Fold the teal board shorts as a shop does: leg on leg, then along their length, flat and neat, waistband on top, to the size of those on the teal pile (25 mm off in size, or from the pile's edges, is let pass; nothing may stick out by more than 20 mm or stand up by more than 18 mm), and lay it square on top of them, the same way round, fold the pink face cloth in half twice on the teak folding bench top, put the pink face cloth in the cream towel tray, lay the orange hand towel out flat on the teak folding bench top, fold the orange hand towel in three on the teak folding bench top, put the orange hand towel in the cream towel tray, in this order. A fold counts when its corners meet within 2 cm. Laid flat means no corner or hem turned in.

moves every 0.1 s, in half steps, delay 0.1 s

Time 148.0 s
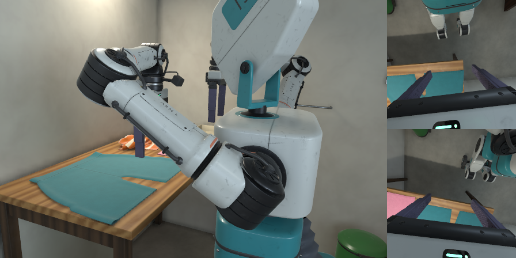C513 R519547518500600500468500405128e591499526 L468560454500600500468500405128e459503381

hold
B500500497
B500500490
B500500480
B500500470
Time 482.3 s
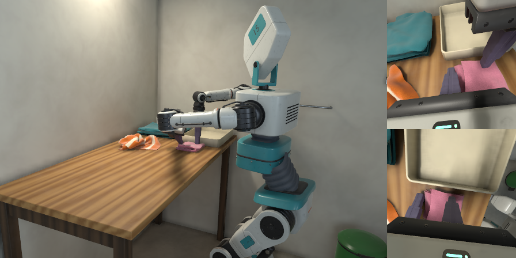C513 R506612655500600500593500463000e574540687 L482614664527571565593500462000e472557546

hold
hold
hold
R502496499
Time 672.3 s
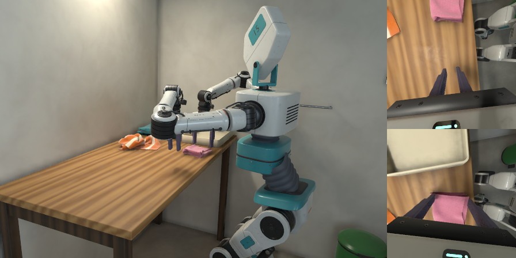C513 R513609637500600500577500436105e570519680 L478595572505599513593500462030e473549490

R500524500
R500522500
R500516500
R500510500
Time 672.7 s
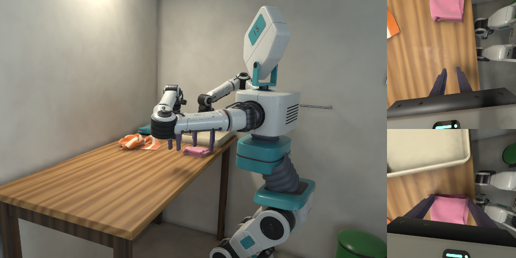C513 R513614637500600500576500435105e569522680 L478595572505599513593500462030e473549490

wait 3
R500504500
hold
hold
R502504499500500500495
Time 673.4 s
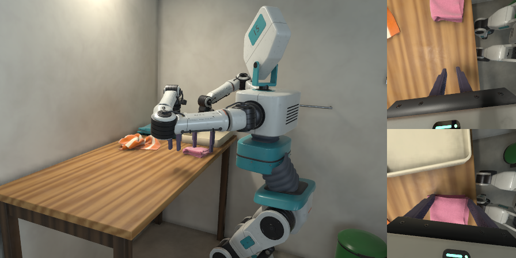C513 R513615637500600500576500435105e569522680 L478595572505599513593500462030e473549490

hold
R500504500499500498500
hold
hold
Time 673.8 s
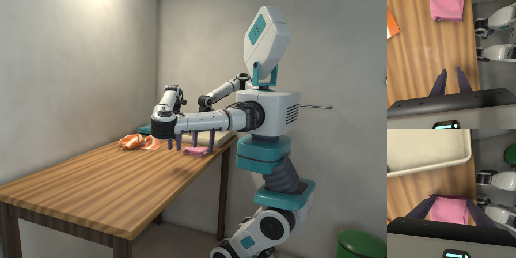C513 R513615637499600501576501435100e569522680 L478595572505599513593500462030e473549490

hold
R502504499499500498497
hold
R502504499499500498496
hold
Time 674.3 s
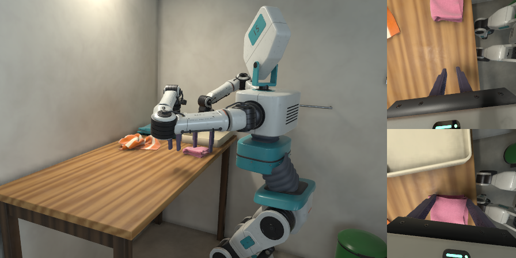C513 R513615637500600501576501435098e569522680 L478595572505599513593500462030e473549490

hold
R502506499
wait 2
R502502499
R502498499
R502494499
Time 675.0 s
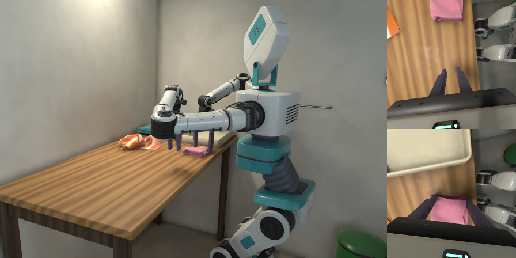C513 R513615637500600501576501435094e569522680 L478595572505599513593500462030e473549490

R502488499497502499503
R502480499
R500476500499500498505
R499476498498496501500
